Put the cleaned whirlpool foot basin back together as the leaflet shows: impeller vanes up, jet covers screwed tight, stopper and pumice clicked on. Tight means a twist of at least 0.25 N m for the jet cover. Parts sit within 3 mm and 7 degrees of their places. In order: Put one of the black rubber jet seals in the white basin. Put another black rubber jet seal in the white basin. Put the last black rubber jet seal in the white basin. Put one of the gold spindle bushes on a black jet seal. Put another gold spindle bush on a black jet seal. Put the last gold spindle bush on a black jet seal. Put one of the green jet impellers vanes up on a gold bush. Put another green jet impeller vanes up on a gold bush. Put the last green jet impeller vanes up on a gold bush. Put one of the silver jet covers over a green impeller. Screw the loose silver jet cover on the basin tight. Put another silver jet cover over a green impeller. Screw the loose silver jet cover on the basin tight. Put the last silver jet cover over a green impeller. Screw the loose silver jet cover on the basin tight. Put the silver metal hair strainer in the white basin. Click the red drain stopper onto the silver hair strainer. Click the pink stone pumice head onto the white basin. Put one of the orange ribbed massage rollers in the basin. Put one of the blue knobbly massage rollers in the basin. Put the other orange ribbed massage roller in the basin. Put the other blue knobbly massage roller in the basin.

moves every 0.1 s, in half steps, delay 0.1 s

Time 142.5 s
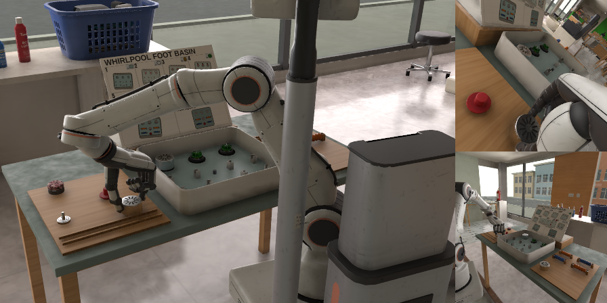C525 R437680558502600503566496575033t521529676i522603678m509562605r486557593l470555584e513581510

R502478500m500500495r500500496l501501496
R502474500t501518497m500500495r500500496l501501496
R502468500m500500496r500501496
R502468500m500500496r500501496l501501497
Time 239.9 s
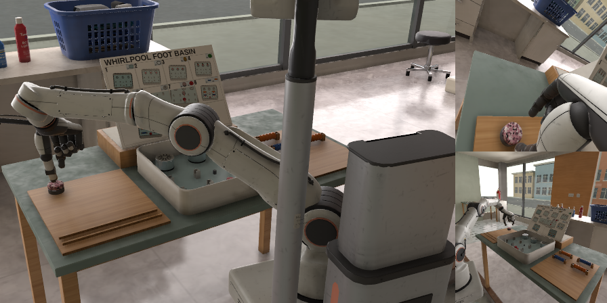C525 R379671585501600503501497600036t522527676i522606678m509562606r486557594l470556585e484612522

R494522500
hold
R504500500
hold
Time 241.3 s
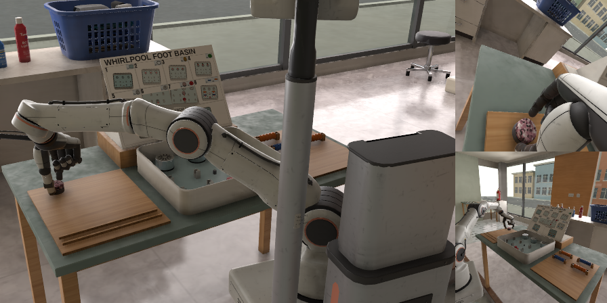C525 R377681584500600504500496600036t522527676i522606678m509562606r486557594l470556585e482614522

Rt500509500i500492500
R502498498t500512500i500489500
Rt500505500i500493500
Rt500505499i500494499m500500498r500500498l500500499
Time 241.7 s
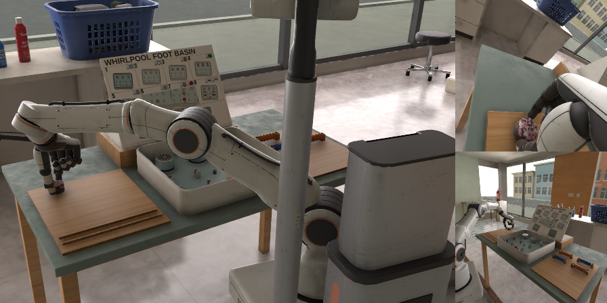C525 R377681585500600504500496600025t522535676i522599678m509562605r486557594l470556585e482614522

Rt501516496i502483495m500499495r500500496l500500496
Rt503527493i504473492r500500496l501500496
R504492500t503527492m500500495r500500496l501501496
R504484500t503529492i504472492m500500495r500500496l501501496
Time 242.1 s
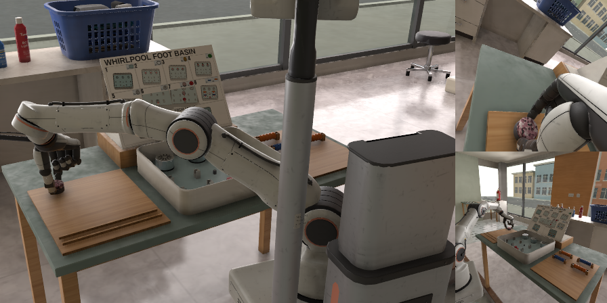C525 R377681584500600504500496600022t522537676i522597678m509561601r486557590l470556581e482614522

R502476500m500500496r500500496
R502472500m500500496r500501496l500501497
R504468500m500500496r500501496l500501497
R504466500m500500496r499501496l500501497
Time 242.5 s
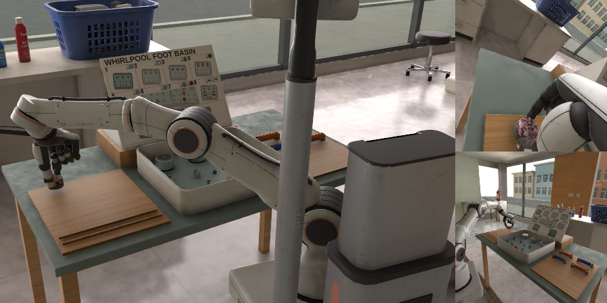C525 R377677585500600504500496600021t522537676i523597678m509562595r486557585l470558576e482614522

R502476498m500501496r499501497l500501497
hold
Rm500502498r500502498l500501498
hold
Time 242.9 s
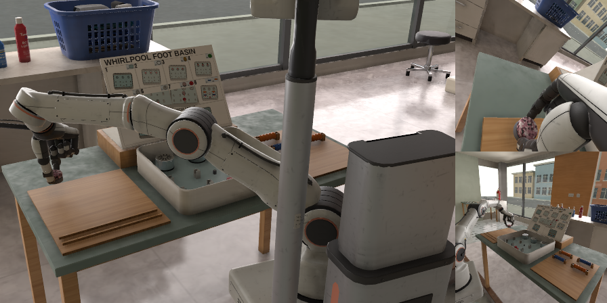C525 R377673585500600504500496600022t522537676i523597678m509563590r486558581l469559573e482614522

R504498500
Rr499502499
R512482501500498500500
R528460504500496500500
R549448509500494502500
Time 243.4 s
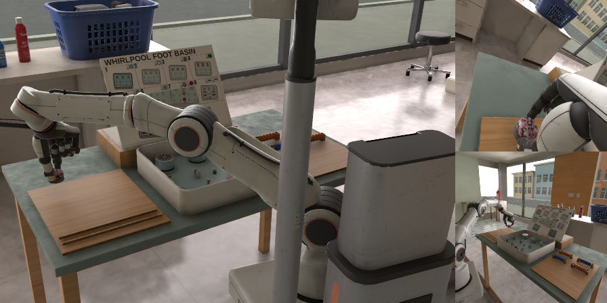C525 R380669585500600504498496600023t522537676i523597678m509564589r485561579l469559572e485609522

R567458513500492500500
R579468516498492500500
R589474518498490500500
R600478519500488500500
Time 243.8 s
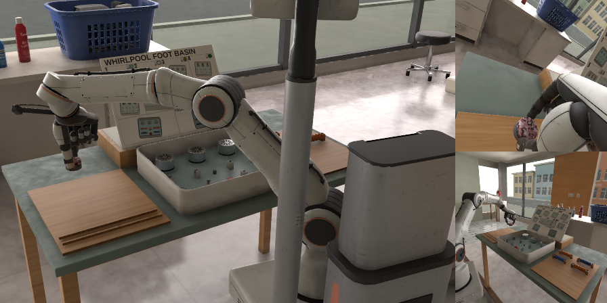C525 R393663588499600503492497600023t522537676i523597678m509564589r485561579l469559572e497595521

R604482521500488500500
R606486521500488498500
R602490519500488498500
R602492519500488500500
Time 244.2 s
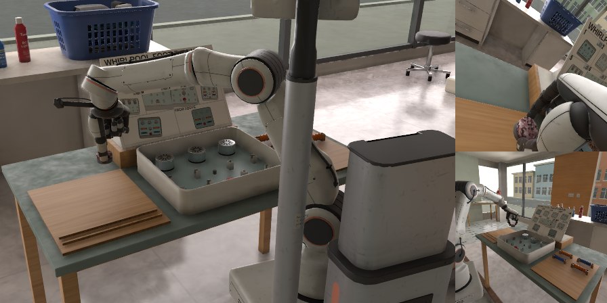C525 R418660594499600503481496598023t522537676i523597678m509564589r485561579l469559572e523577518

R604494521500488500500
R604496521500486498500t504529492i502472492
R602498519500486498500
R602498519500488498500
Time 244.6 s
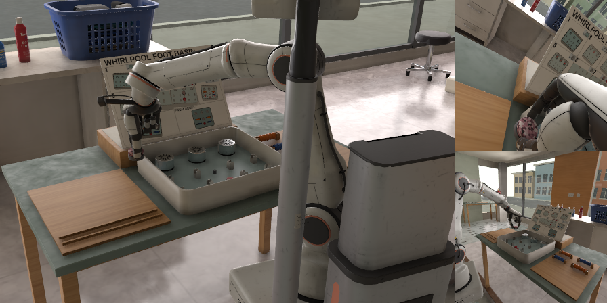C525 R438659598498600503471496596022t522537676i521597678m509564589r485561579l469559572e537572514

R604500521500488498500
R602502521500486498500
R604506521500488500500
R604508521500488500500
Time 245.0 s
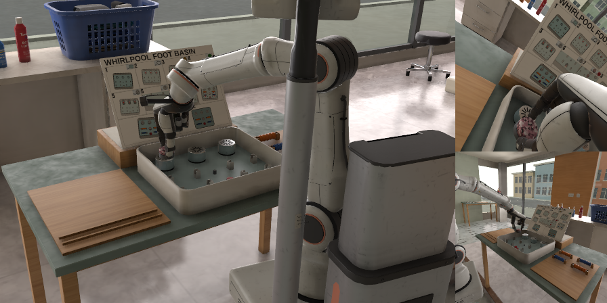C525 R463661603498600503461496592022t523537676i521597678m509564589r485561579l469559572e554569505

R602512521500488498500t502528492i505472492
R600518521500490498500
R596528521500490498500
R585536518500492498500
